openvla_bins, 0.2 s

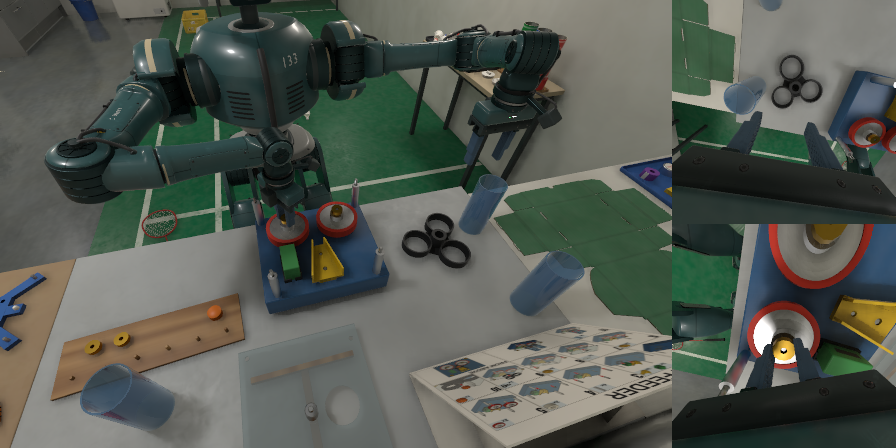R -126 -16 755, -2 65 76, 71 54 -45, 27. L 324 -149 663, -1 65 76, -97 19 -18, 60. Base. Camera 693, 1 -65 -76

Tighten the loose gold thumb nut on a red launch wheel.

128 128 128 127 129 129 98 128 128 128 128 128 128 138 128 128 128
